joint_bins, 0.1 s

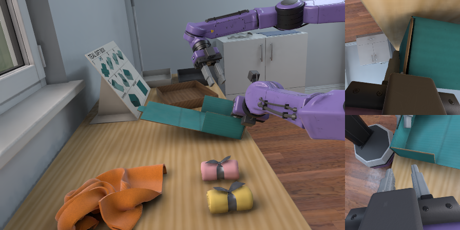R joints 92 9 71 28 8 -126 -70, 593 -94 907, -45 46 -77, 73 69 -2, 35. L joints 60 55 95 117 56 28 -26, 493 38 826, 40 -73 -56, 91 26 32, 14. Torso joints 686. Base. Camera 364 884 1172, 36 -86 -35, -93 -35 -11

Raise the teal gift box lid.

129 135 127 136 128 139 133 94 123 130 130 132 113 127 135 0 128 128 128 128
